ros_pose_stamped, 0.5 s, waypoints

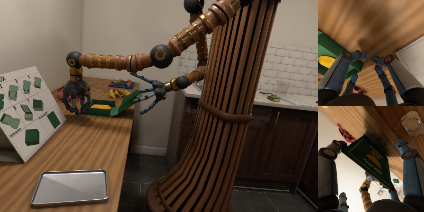R 411 -123 959, 87 -26 -42, 28 96 0, 175, tips 0 -101 179, 105 0 182, 1 93 180, -144 0 159. L 745 -68 883, -6 -22 -97, 28 93 -23, 79, tips 0 15 180, 30 0 179, -3 -83 180, -30 0 179. Camera 733 1163 1297, -33 -90 -28, -94 30 13
right_pose: {position: {x: 0.4113, y: -0.1232, z: 0.9587}, orientation: {x: 0.122, y: 0.833, z: -0.075, w: 0.534}}
right_gripper: {position: 0.1752}
right_thumb: {thumb_x: 0.0000, thumb_y: -0.1013, thumb_z: 0.1793}
right_index: {index_x: 0.1052, index_y: 0.0003, index_z: 0.1816}
right_middle: {middle_x: 0.0006, middle_y: 0.0934, middle_z: 0.1797}
right_ring: {ring_x: -0.1440, ring_y: 0.0001, ring_z: 0.1593}
left_pose: {position: {x: 0.7449, y: -0.0679, z: 0.8826}, orientation: {x: -0.143, y: -0.983, z: 0.114, w: 0.015}}
left_gripper: {position: 0.0787}
left_thumb: {thumb_x: 0.0000, thumb_y: 0.0150, thumb_z: 0.1796}
left_index: {index_x: 0.0301, index_y: 0.0001, index_z: 0.1787}
left_middle: {middle_x: -0.0027, middle_y: -0.0834, middle_z: 0.1798}
left_ring: {ring_x: -0.0301, ring_y: -0.0002, ring_z: 0.1790}

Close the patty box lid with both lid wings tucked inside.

right_pose: {position: {x: 0.5081, y: -0.1504, z: 1.0153}, orientation: {x: 0.128, y: 0.882, z: -0.062, w: 0.450}}
right_gripper: {position: 0.1602}
right_thumb: {thumb_x: 0.0000, thumb_y: -0.0983, thumb_z: 0.1799}
right_index: {index_x: 0.1051, index_y: 0.0003, index_z: 0.1816}
right_middle: {middle_x: 0.0004, middle_y: 0.0879, middle_z: 0.1807}
right_ring: {ring_x: -0.1433, ring_y: 0.0001, ring_z: 0.1590}
left_pose: {position: {x: 0.7437, y: -0.0678, z: 0.8793}, orientation: {x: -0.143, y: -0.984, z: 0.105, w: 0.015}}
left_gripper: {position: 0.0757}
left_thumb: {thumb_x: 0.0000, thumb_y: 0.0152, thumb_z: 0.1797}
left_index: {index_x: 0.0296, index_y: 0.0005, index_z: 0.1788}
left_middle: {middle_x: -0.0027, middle_y: -0.0801, middle_z: 0.1799}
left_ring: {ring_x: -0.0305, ring_y: 0.0000, ring_z: 0.1786}
